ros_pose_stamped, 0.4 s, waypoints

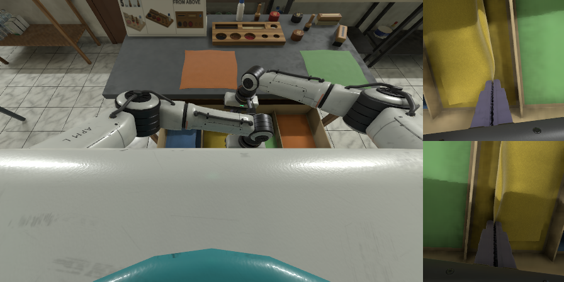R 499 -91 674, 0 17 -99, 0 99 17, 2. L 318 -91 672, 0 16 -99, 0 -99 -16, 2. Base. Head 0 66. Camera 130 0 1263, 41 0 -91, 0 -100 0
right_pose: {position: {x: 0.4990, y: -0.0909, z: 0.6742}, orientation: {x: 0.000, y: -0.996, z: -0.086, w: 0.002}}
right_gripper: {position: 0.0023}
left_pose: {position: {x: 0.3182, y: -0.0915, z: 0.6720}, orientation: {x: -0.997, y: -0.002, z: 0.001, w: 0.081}}
left_gripper: {position: 0.0022}
base: {forward: 0.0000, left: 0.0000, turn_left: 0.000}
head: {pan: 0.001, tilt: 1.150}

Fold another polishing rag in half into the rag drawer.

right_pose: {position: {x: 0.4989, y: -0.0907, z: 0.6742}, orientation: {x: 0.001, y: -0.996, z: -0.086, w: 0.002}}
right_gripper: {position: 0.0153}
left_pose: {position: {x: 0.3185, y: -0.0915, z: 0.6721}, orientation: {x: -0.996, y: -0.002, z: 0.001, w: 0.085}}
left_gripper: {position: 0.0152}
base: {forward: -0.0003, left: 0.0000, turn_left: 0.000}
